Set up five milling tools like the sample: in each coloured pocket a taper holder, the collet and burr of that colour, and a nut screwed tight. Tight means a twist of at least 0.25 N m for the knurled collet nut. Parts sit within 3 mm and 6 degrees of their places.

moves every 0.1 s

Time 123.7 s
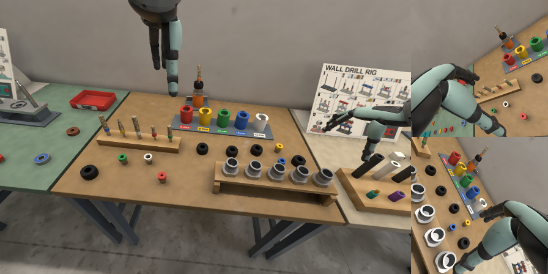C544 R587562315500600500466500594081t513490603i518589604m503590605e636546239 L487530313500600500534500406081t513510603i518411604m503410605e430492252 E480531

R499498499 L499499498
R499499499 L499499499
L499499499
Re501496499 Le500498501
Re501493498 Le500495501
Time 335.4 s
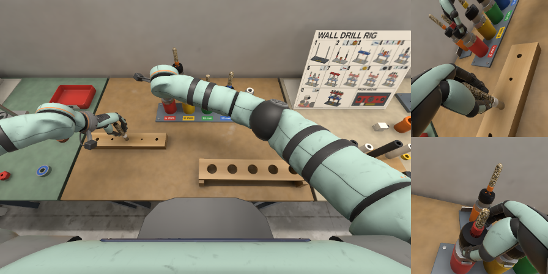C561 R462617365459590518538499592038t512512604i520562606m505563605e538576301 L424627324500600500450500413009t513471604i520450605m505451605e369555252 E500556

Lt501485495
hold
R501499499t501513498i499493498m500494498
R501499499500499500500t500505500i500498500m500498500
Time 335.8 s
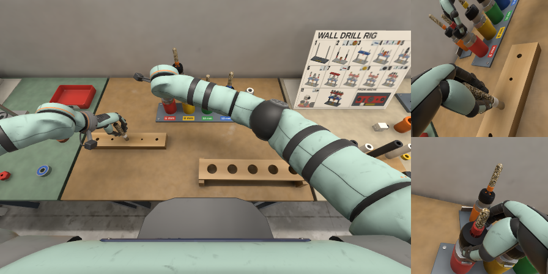C561 R462617365459590518538499593038t512512604i520562605m505563605e538576301 L424627324500600500450500413009t513472604i520450605m505451605e369555252 E500556

R501499499500498500500t500499500i500501500m500501500
Rt500499500i500501500
Rt500498500i500502500m500502500 L501497499
R500498498t500498500i500502500m500503500 L501491499
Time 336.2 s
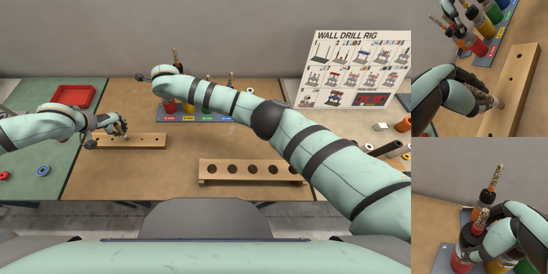C561 R462617365459590517536499593042t512510605i520564605m505564605e539576301 L424627324500600500450500413009t513472604i520450605m505451605e369555252 E500556

R500496498t500495500i500507500m500507500 L501481499
R501490498500501500500t500494500i500509500m500509500 L505466500
R504483498500502500500t500496500 L511453502
R511469495t501499500 L523446506
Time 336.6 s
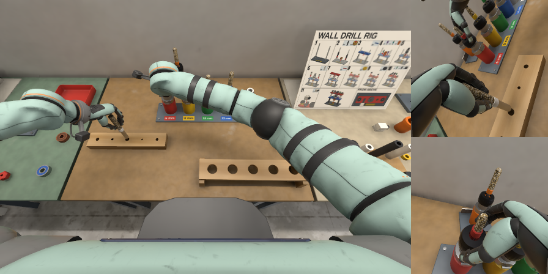C561 R463614365459590517538499593056t512505605i520573606m505573606e539576301 L427614324500600500450500413009t513472604i520450605m505451606e369547252 E500556

R519456492e521493510 L535443510
R532449488500499500500e533493511 L547442515
R544447483500498500500e541496508 L555443518
R552455480500498500500e546500504 L558442519
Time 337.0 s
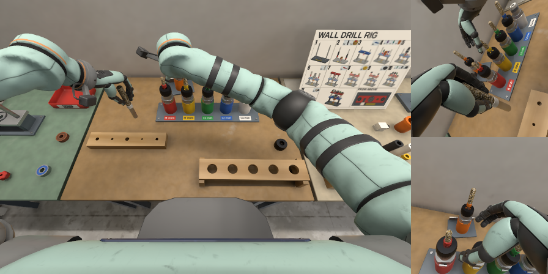C561 R476592359459589517537499593056t513505605i520574606m505574605e554574305 L445589331500600500450500413009t513472604i520450605m505451606e374546267 E500556

R555467478499498500500e547503499 L558444518e536487557
R556480477499498500500e548507494 L558452517
R556491476e551509488 L558462517
R556503476499498500500 L558477518
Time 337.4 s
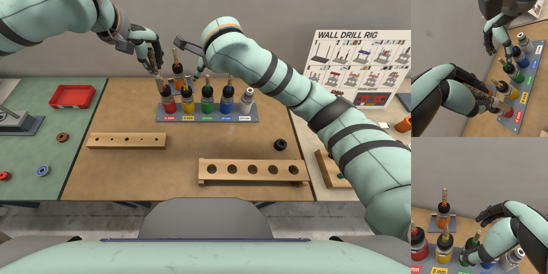C561 R496583351457589517534499594056t513505605i520574606m505574605e575577302 L467570338499600499450499413009t513472604i520450605m505451606e392540291 E500556

R556511477 L558489518
R557522478499498500500 L557496518
R556533477 L557498518
R556541477500498499500 L557500518
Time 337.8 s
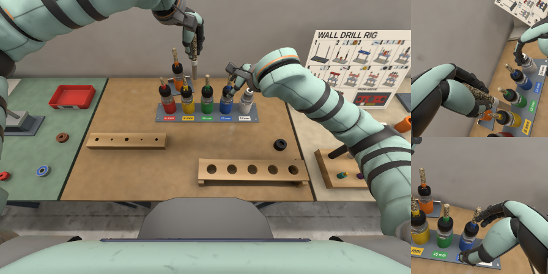C561 R524593340456589515532500595056t513505605i520574606m505574605e600585286 L496566348499600499450499413009t513472604i520450605m505451606e415537305 E500556

R556544476500498500500 L556502518
R555545476499498500500 L555510518
R554545477499498500500 L555520519
R554545478500498500500 L554532519
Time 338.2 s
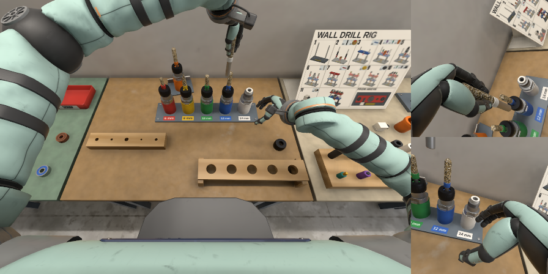C561 R548614331455589513528500596056t513505605i520574606m505574605e620587257 L521571357499600499450498413009t513472604i520450605m505451606e441540311 E500556

R553545478 L552540518
R548542480500499500500 L543542515
R540536482 L531538512
R527525487500499500500 L517528507
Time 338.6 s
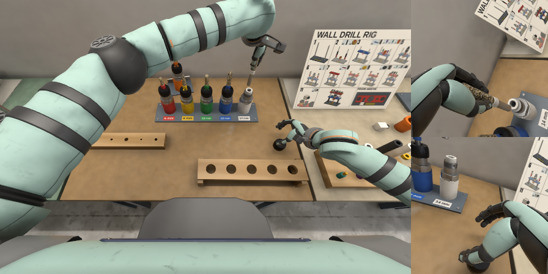C561 R568631323455589512526500596056t513505605i520574606m505574605e628581236 L539587363499600499450498413009t513472604i520450605m505451606e464548307 E500556

R515514492 L506517503
R506506496 L500508502
R501500498
hold
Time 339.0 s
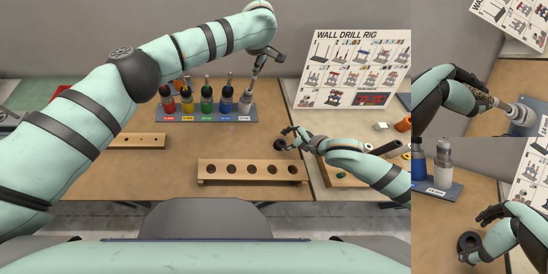C561 R575637320455589512526500597056t513505605i520574606m505574605e629579233 L543594365500600500450500413009t513472604i520450605m505451606e468551306 E500556

hold
hold
hold
R498498500 L497498498t500485495m499508496
R497498500 L495498498
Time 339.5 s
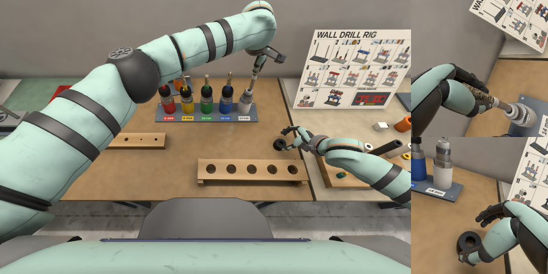C561 R575637320455588512526500597056t513505605i520574606m505574605e629580233 L543594365500600500450500413009t513472604i520450605m505451606e467551306 E500556

hold
hold
hold
hold
R499500499
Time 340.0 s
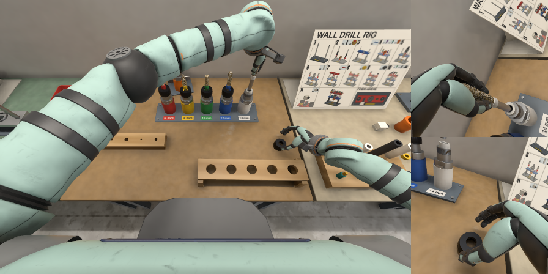C561 R574637320455588512526500597056t513505605i520574606m505574605e629580233 L542594365500600500450500413008t512472604i520450605m504451605e467551306 E500556

R499502499
R499503499 L498498498501500499500
R499504499
R499504499 L499499498
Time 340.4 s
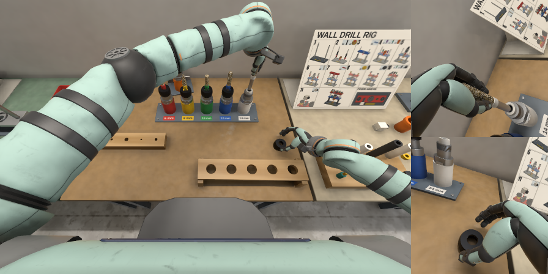C561 R574639320455588512526500597056t513505605i520574606m505574605e628581233 L542594365501600501450501413008t512472604i520450605m504451605e466551306 E500556

R499504499 L499499498501500499500
R499504499
R499504499m500499500 L499498498
R499504499t500502500 L499499498
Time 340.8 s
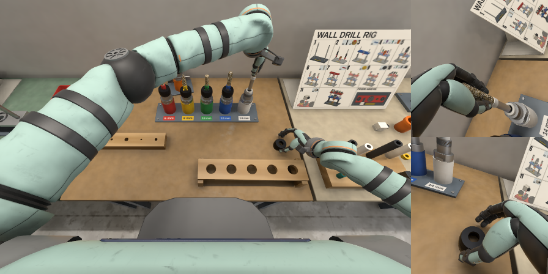C561 R574642320455588512526500597056t513505605i520574606m505574605e628583233 L542595365501600502450502413008t512472604i520450605m504451605e465552307 E500556

R500504499t500507500i500497500m500497500
R500503499t500502500i500498500m500498500 L498500498
R499503499t500504500i500498500m500497500 L498500499
R499504499t500501500 L499500499
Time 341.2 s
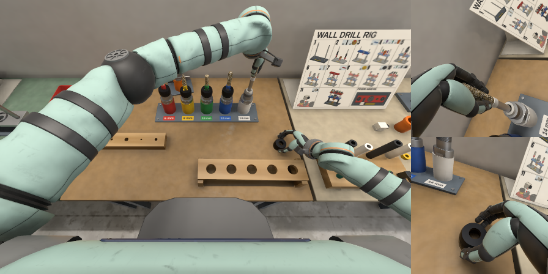C561 R574644320455588512526500597050t513509605i520572606m505571605e627584233 L542596365501600502450502413008t512472604i520450605m504451605e465552307 E500556

R499502499t500504500i500496500m500495500 L499501498
Rt500504500i500496500m500495500 L499502498
Rt500499500i500496500m500495500 L499503499
Ri500495500m500495500 L498504499
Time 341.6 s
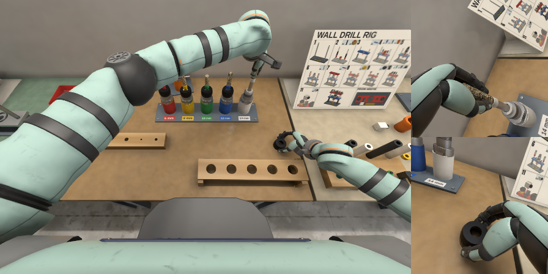C561 R574645320455588512526500597044t513511605i520568606m505566606e626585232 L542598365501600502450502413008t512472604i520450605m504451605e466553306 E500556

Ri500495500m500495500 L498504499
Ri500495500m500494500 L499503499
Ri500494500m500500499 L499503498
Ri500494500 L498503498
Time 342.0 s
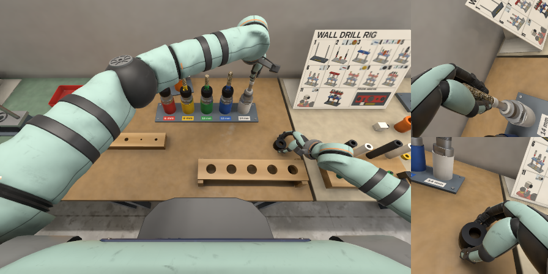C561 R574645320455588512526500597042t513508605i520562606m505563605e626585232 L542600365501600502450502413008t512472604i520450605m504451605e466555306 E500556

Rt500502500i500499500m500498500 L498503498
Rt500509499i500497499m500495499 L499503499
Rt501516498i499495498m500492498 L499503499
Rt501518498i499492498m500492498 L499503498
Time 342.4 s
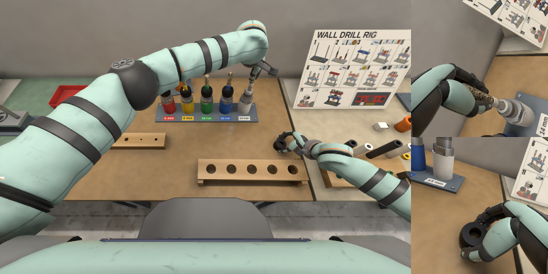C561 R574645320455588512526500597039t513510604i520561605m505562605e626585232 L542603365501600502450502413008t512472604i520450605m504451605e466556306 E500556

L499503498
Rt501518498i499491499m500491498 L498503498
L498503499
L499501499
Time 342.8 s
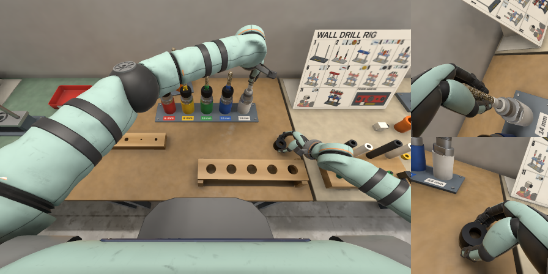C561 R574645320455588512526500597038t513511605i520561606m505561605e626585232 L542605365501600502450502413008t512472604i520450605m504451605e466557306 E500556

L499499498
hold
hold
hold
L499499499501499499500t501492498i499505499m500505498
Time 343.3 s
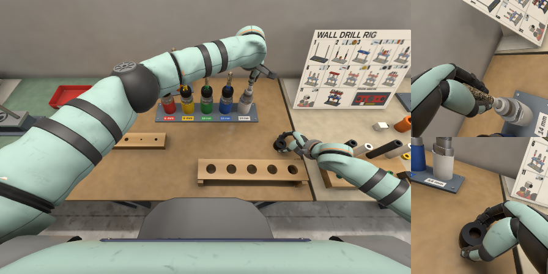C561 R574645320455588512526500597038t513511605i520561606m506561605e626585232 L542605365501600502450502413008t512472604i520450605m504451605e466558305 E500556

Lt500499500i500501500m500501500
L498498499500499500500t500501500i500499500m500499500
R499497499 Lt500501500i500498500m500498500
R499490499 Lt500501500i500497500m500497500
